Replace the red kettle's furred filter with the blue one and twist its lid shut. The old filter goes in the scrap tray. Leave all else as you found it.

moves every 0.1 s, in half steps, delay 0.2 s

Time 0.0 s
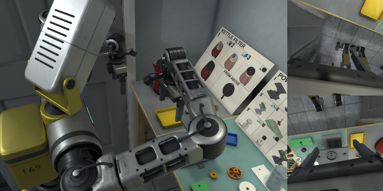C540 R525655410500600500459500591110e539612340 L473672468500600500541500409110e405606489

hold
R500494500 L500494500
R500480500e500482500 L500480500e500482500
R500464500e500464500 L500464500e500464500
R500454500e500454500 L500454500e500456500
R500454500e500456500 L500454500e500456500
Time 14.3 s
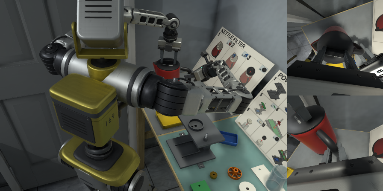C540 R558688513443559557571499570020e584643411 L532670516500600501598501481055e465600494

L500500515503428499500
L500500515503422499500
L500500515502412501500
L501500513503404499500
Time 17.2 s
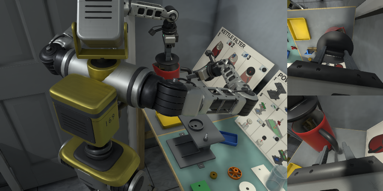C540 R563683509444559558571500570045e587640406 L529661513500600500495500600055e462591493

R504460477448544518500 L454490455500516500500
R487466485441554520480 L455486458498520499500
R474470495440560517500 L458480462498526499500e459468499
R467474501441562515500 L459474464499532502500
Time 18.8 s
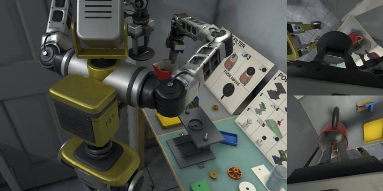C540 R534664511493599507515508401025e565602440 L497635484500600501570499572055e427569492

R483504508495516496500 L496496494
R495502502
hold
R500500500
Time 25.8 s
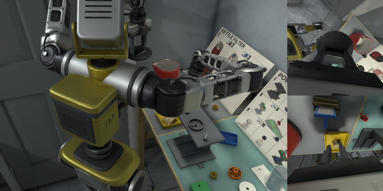C540 R549690465473593477557497418025e589619412 L495634481500600500571500570055e424569492

R527488527519520473500
R513494515510510487500
hold
hold
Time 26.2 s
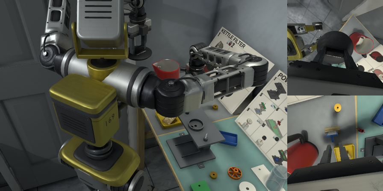C540 R561684475505600501533500405025e589612411 L495634481500600500571500570055e424569492

hold
hold
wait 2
R500524504498506499500
R499546508498510499500
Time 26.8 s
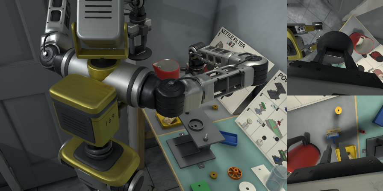C540 R562684475507600503532501405025e589612411 L495634481500600500571500570055e424569492

R499552506500508500500
R503548503
R504542502
R504534502
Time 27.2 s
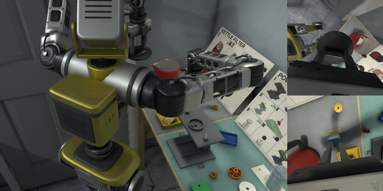C540 R562693476507600502527500404025e588616413 L495634482500600500571500570055e424569492

R500520500
hold
hold
R500498500500500500475
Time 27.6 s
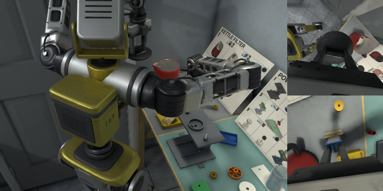C540 R562699477507600502527500404025e588619415 L495634481500600500571500570055e424569492

hold
hold
hold
hold
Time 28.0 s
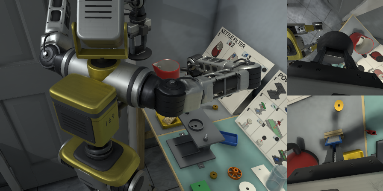C540 R562699477507600502527500404007e588619414 L495634481500600500571500570055e424569492

hold
R500478500
R498454499e504474495
R496442500500496500500e502468495
R493438501498486499500e502470496
R489422510496462500500e497462503 Le501500498
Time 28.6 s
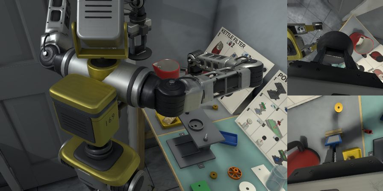C540 R562692477507600502527500404007e588617414 L495634481500600500571500570055e424569492

R485404519496438500500
R479408528493422501500
R477418538493414501500
R475436541493412501500 L500500500
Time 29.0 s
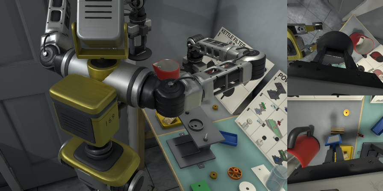C540 R559674480507600502558498419007e587609414 L495634481500600500571500570055e424569492

R474446543496410500500
R473456545496410500500
R473462545496410500500
R471468546497410503500
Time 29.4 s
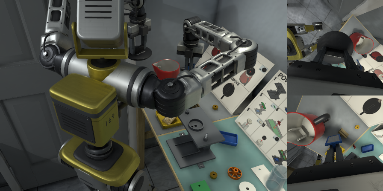C540 R554661487505600501594496465007e582603422 L495634481500600500571500570055e424569492

R468474547497410503500
R464480547497410501500
R461486548499410502500
R456494548499410502500
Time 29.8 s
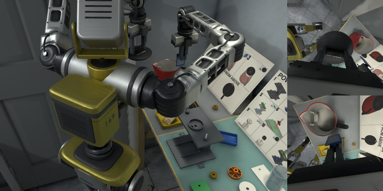C540 R547653499503600500591497541007e574602431 L495634481500600500571500570055e424569492

R451502546499412502500
R444512543499416502500
R441520539499426502500
R448524527500446500500
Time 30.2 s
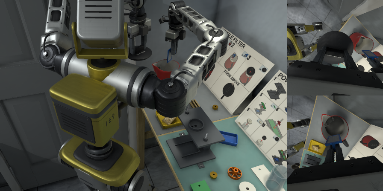C540 R536652509501600500546499589007e564603441 L495634481500600500571500570055e424569492

R462522516502468501500
R482512507502486501500
R493504501
hold
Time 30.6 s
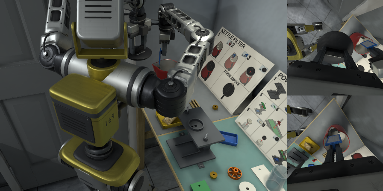C540 R526657515500600500512500599007e554606447 L495634481500600500571500570055e424569492

hold
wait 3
R504522500500498500500
R506542501498498499500
R504544500498498499500
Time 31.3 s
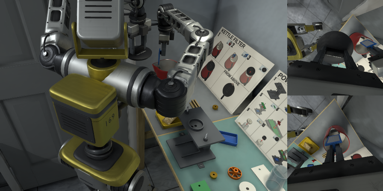C540 R526657515500600501512499599007e553607448 L495634481500600500571500570055e424569492

R500534500
R500530500
R500524500
R500514500
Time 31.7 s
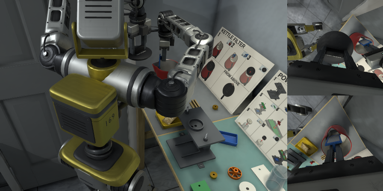C540 R527666515501600500511500599007e554611448 L495634481500600500571500570055e424569492

R500506500
hold
hold
R500522500
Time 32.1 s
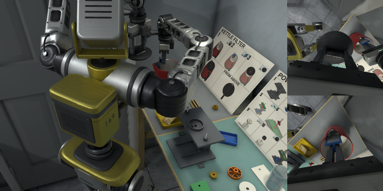C540 R527669514501600500511500599007e554613448 L495634481500600500571500570055e424569492

R502544501
R502554501
R500550500
R501538498
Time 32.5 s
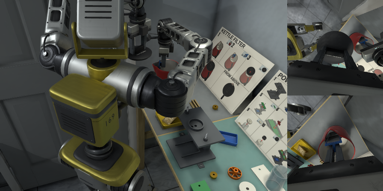C540 R527676515501600500511500599007e554615448 L495634481500600500571500570055e424569492

R500526500
hold
R500504500
hold
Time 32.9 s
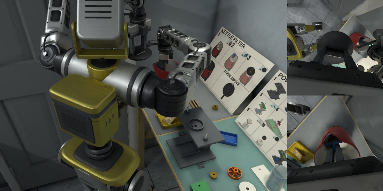C540 R527683514500600500511500599007e554620448 L495634481500600500571500570055e424569492

hold
R500504500500500500518
hold
hold
hold
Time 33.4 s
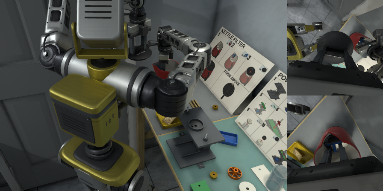C540 R527684514500600500511500599025e554620448 L495634481500600500571500570055e424569492

R500486500
R500464500
R500444500
R500436500
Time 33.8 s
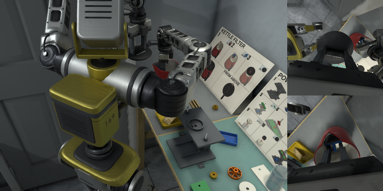C540 R527681515501600500511500599025e554619448 L495634481500600500571500570055e424569492

R504440500503504508500 L503502503
R513450499509510519500 L508508510502496501500
R538460497517516536526e577496451 L524520524502488501500
R563462496526524555500 L547536543500476500500
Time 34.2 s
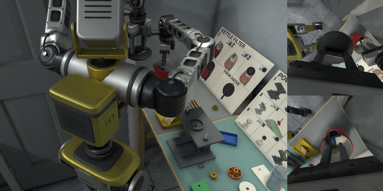C540 R527668514496600502513498599025e556613447 L495634482500600500571500570055e425569492

R587470491527528567500 L564552557500464500500
R603490485522528569500 L577560563500454500500
R605514481518524563500 L582564565501450498500
R599538479515520555500 L585564569501452498500e590546499
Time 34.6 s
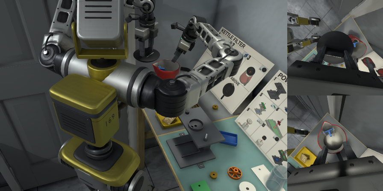C540 R543661513458588523533491594051e576617432 L506643492499600500554501584055e434573494

R587556478511514544500 L582558567501456498500
R573566478506508531500 L577550563501462498500
R552560482503504519500 L560538551503474499500
R532546488502502510500 L543524537503484499500
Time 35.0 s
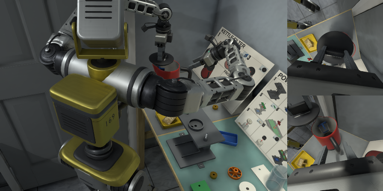C540 R561668509435566538547497588051e584632417 L522655505499600499526501597055e453583494

R517528492 L526512520
hold
R500502500500500500500 L501500503
hold
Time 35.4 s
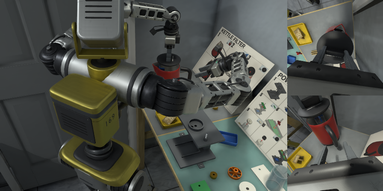C540 R570678506429558540549500587051e583638417 L532661513499600500512500599055e465593492

hold
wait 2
L500500500500498500500
hold
hold
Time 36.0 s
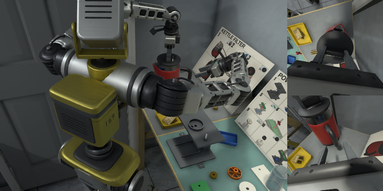C540 R570679506429558540549500587051e583638417 L532661514500600501512499599055e465593492

R485512509499502502500 L500514500498500499500
R468526518 L501526503
R457534522 L500532504
R459534523 L502530501
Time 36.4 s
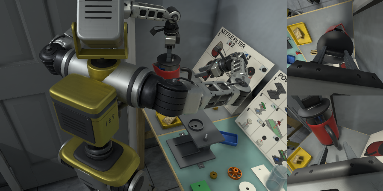C540 R569680506429558541550500587051e582639417 L532662514500600500511500599055e465594492

R465528519 L501524498
R476522515 L500518500
R488510508 L500510500
hold
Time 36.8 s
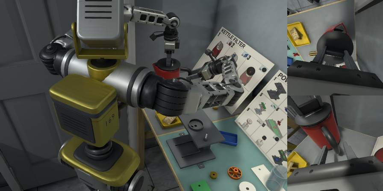C540 R560687511429558540550500587051e579642421 L532669514500600500511500599055e466597493

hold
L501504498498502499500
R500500500498500499460
R500500500498500499460
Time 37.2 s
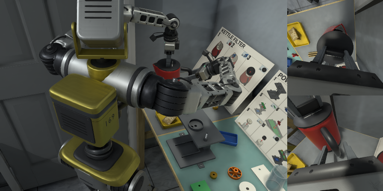C540 R558688512429558541550500587051e578643422 L532669514500600500511500599055e466598493

R500500500500500500460
R498500499500500500481
hold
hold
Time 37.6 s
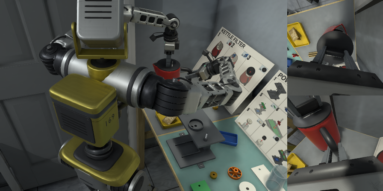C540 R559688512430559540550500587020e578643422 L532669514500600500512500599055e466598493

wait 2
L503504499498516499500
L503504499498536499500
L501504498498558499500
L501504498498576499500
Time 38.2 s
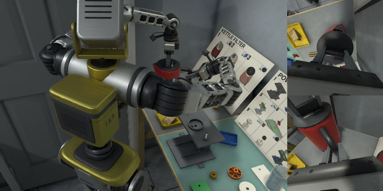C540 R559688512430559541550500586020e578643421 L532669514500600500516500599055e466598493

L501504498498586499500
L501504498498588499500e499506502
L501504498498588499500
L501504498498586499500
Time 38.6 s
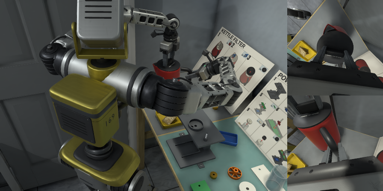C540 R559688512430559541550500586020e578643421 L532670514500600500563500577055e465600494

L501504498498576499500
L501502498498566499500
L499502497498560499500
L500502496498560499500
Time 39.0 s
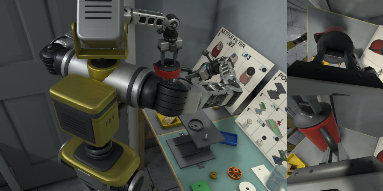C540 R559688512430559541551500586020e578643421 L532670514500600500596500527055e465601495

L501502494498564499500
R501500503 L501502492498566499500
L501502487498562499500
L500502485498554499500
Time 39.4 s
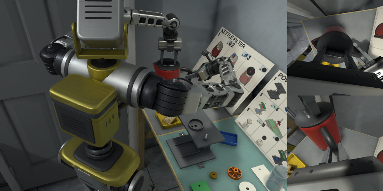C540 R558688512430559541551500586020e579643420 L532670516500600501600500493055e464603495

L500502485498540499500
L500504480
hold
hold
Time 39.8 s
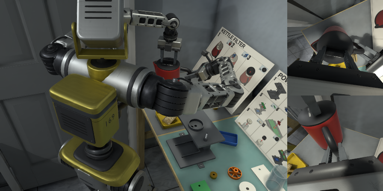C540 R558688511430559541550499587020e579643420 L533670517500600502596501473055e464603496

R507502508499500502530 L498504479496528500525
hold
L499500497
hold
R508492493 L500484500
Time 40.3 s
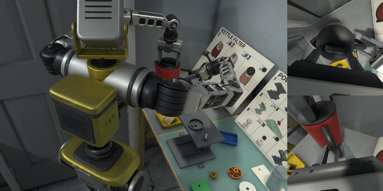C540 R559688512430559541550499586050e578643421 L532670514499600500594501465080e464603496

R524480485 L500458500
R538466478 L495440496
R544456476 L487436490e484454497
R544442476 L468436479e463446505
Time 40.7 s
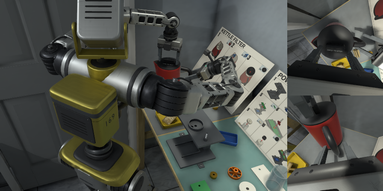C540 R560687511430559541550500587050e579642420 L532668514500600500592500461080e463601496

R539426476 L441438460
R531430481 L433448455
R521448487 L448462466
R514470493 L470478480
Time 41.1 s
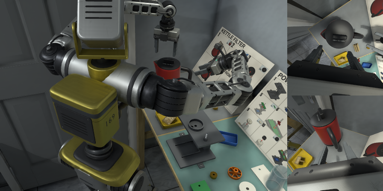C540 R570673505430558541550500586050e584636415 L525652509500600500592500461080e454590497

L488492492
R500498500
L500500500
hold
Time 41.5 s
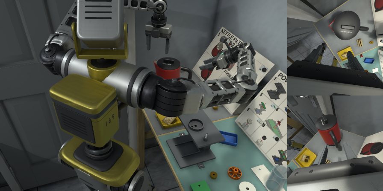C540 R574666503430559541550500587050e586633414 L517646504500600500592500461080e446585498

hold
hold
hold
hold
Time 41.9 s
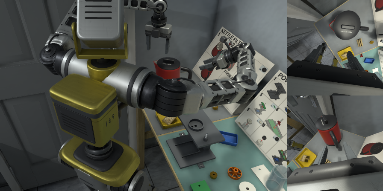C540 R573666503430558541550500587050e586633414 L517646504500600500592500461080e446585498

hold
hold
hold
hold
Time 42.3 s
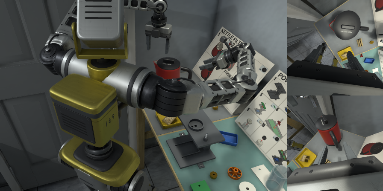C540 R573666503430558541550500587050e586633414 L517646504500600500592500461080e446585498

done
